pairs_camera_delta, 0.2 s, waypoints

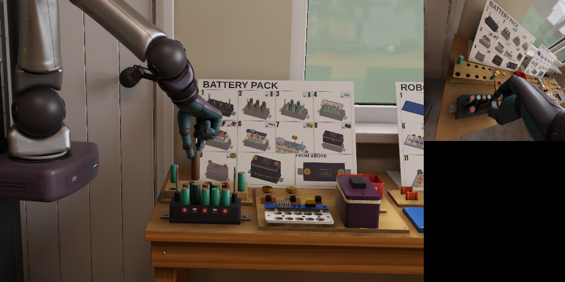R -36 21 1383, -1 98 21, 58 -17 80, 6, tips 15 31 124, 16 59 125, 7 44 65, -10 41 58, -22 41 53. Base. Camera 475, 1 -98 -22

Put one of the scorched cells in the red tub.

position x=+14 y=-35 z=-2 rotation rx=+0.1 ry=-0.5 rz=-1.2 grip=-6 thumb thumb_x=+1 thumb_y=+7 thumb_z=-2 index index_x=+1 index_y=-6 index_z=-2 middle middle_x=+0 middle_y=+1 middle_z=-1 ring ring_x=-1 ring_y=+2 ring_z=-1 little little_x=+0 little_y=+0 little_z=+0 | base forward=+0 left=+0 turn_left=+0.0
